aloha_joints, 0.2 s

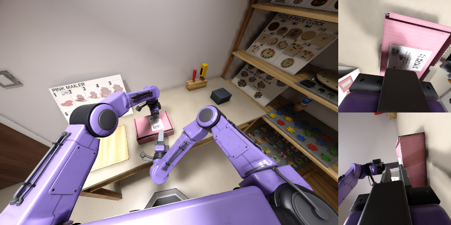R joints 83 -1 45 107 -62 159 -23, 456 -26 102, 98 -18 -8, -9 -2 -100, 24. L joints 105 -16 22 46 -1 -70 -30, 605 3 87, 0 0 -100, -99 -16 0, 0. Torso joints 781. Base. Camera 125 -13 693, 63 -11 -77, -17 -99 0
[1.825, -0.282, 0.392, 0.811, -0.017, -1.229, -0.515, 0.00, 1.444, -0.018, 0.790, 1.865, -1.090, 2.774, -0.407, 0.26, 0.781, 0.000, 0.000, 0.000]

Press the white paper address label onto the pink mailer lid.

[1.813, -0.284, 0.390, 0.795, -0.016, -1.236, -0.515, 0.01, 1.521, 0.069, 0.750, 2.039, -1.113, 2.794, -0.403, 0.36, 0.780, 0.000, 0.000, -0.001]
